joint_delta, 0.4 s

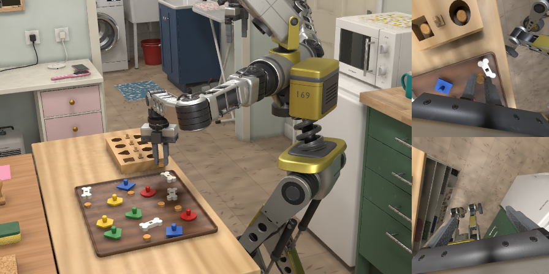R joints 126 57 -90 100 116 -115 49, 378 -278 346, 0 0 -100, 0 -100 0, 110. L joints 94 92 -104 129 -96 83 -31, 296 364 69, -1 1 -100, -93 -37 0, 20. Torso joints 366. Base. Camera -745 1698 800, 51 -78 -36, -84 -54 -3

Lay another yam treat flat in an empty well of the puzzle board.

L533244492354559488807496 B500500500
